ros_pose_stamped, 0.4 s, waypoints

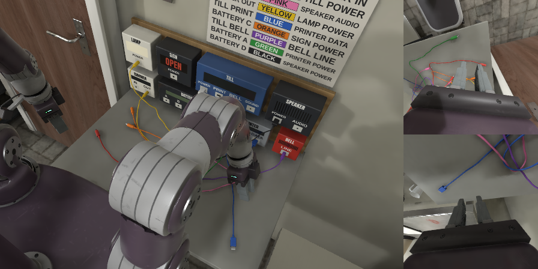R 412 -260 107, -11 -37 -92, 99 -4 -10, 27. L 273 285 212, 11 -6 -99, 42 91 0, 23. Base. Camera -50 -307 896, 57 26 -78, 48 -88 6
right_pose: {position: {x: 0.4120, y: -0.2605, z: 0.1069}, orientation: {x: 0.700, y: 0.687, z: -0.170, w: 0.097}}
right_gripper: {position: 0.0267}
left_pose: {position: {x: 0.2734, y: 0.2855, z: 0.2116}, orientation: {x: 0.216, y: 0.974, z: -0.015, w: 0.059}}
left_gripper: {position: 0.0230}
base: {forward: 0.0000, left: 0.0000, turn_left: 0.000}

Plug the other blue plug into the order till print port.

right_pose: {position: {x: 0.3633, y: -0.2758, z: 0.0969}, orientation: {x: 0.845, y: 0.496, z: -0.197, w: 0.036}}
left_pose: {position: {x: 0.2731, y: 0.2845, z: 0.2124}, orientation: {x: 0.216, y: 0.974, z: -0.015, w: 0.060}}
base: {forward: -0.0006, left: -0.0001, turn_left: 0.000}
